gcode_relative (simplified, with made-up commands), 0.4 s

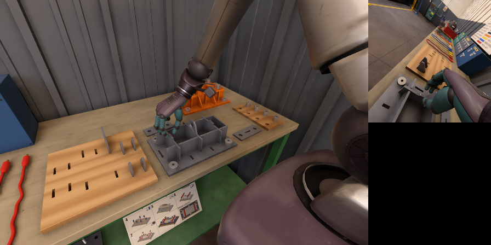R 488 82 77, 1 3 -100, 3 100 3, 18, tips 15 30 125, 24 63 125, 7 63 126, -10 41 61, -22 39 56. Base. Camera 60 273 434, 71 -42 -56, -50 -87 1

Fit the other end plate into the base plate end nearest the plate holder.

G91 G1 X31.1 Y49.1 Z15.3 A-0.3 B0.3 C0.5 S18.5
M100 (ring) 0.1 0.5 2.5
M100 (little) -0.2 0.1 1.1
